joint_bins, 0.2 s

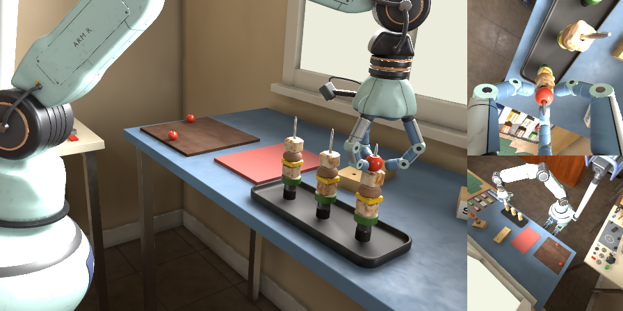R joints 35 28 69 6 74 -46, 468 -320 146, -1 0 -100, 99 17 -1, 34, tips 0 -27 132, 21 10 133, -21 11 132. Torso joints 190. Base. Camera -32 -816 405, 41 84 -35, 90 -43 3

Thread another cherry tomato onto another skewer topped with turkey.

128 128 128 128 128 128 90 128 129 127 127 128 128 129 128 128 128 128 128 128
